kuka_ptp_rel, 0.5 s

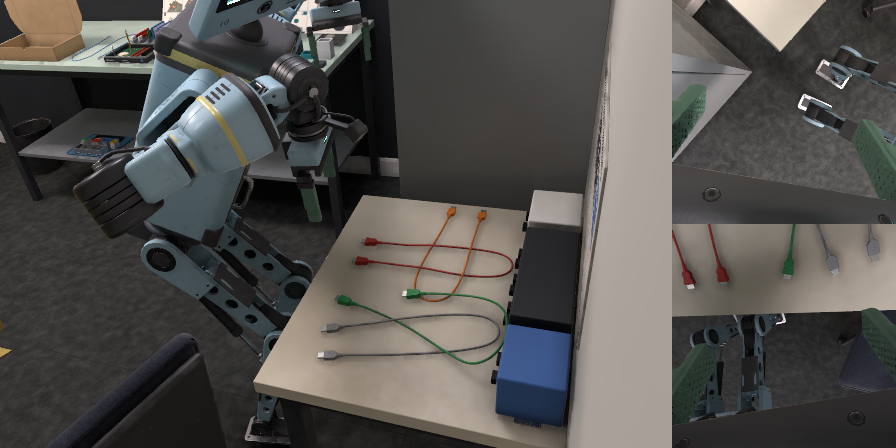R joints 64 103 -8 127 120 -100 43, 313 -405 274, 3 11 -99, -11 -99 -11, 110. L joints -12 135 83 132 -49 70 -170, 309 95 322, 9 -31 -95, -97 -26 0, 110. Torso joints 384. Base. Camera 483 -1288 819, -14 81 -56, 99 9 -11

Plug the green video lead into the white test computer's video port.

R: PTP_REL {A1 16.94, A2 -4.75, A3 -13.20, A4 2.49, A5 1.27, A6 -1.97, A7 5.96}
